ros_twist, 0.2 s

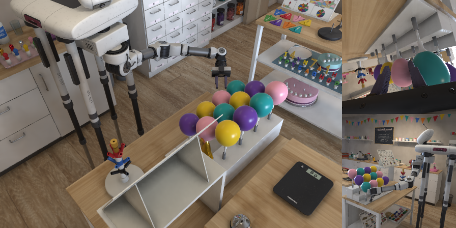R 604 424 915, 52 -75 -40, 83 56 2, 40. Base. Camera 1250 -767 2004, -47 54 -70, 78 63 -5

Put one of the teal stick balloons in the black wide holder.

twist: {linear: {x: 0.108, y: 0.050, z: -0.088}, angular: {x: -0.28, y: -0.17, z: 0.59}}
gripper: {position: 0.040}
cmd_vel: {linear: {x: 0.000, y: 0.000}, angular: {z: 0.00}}
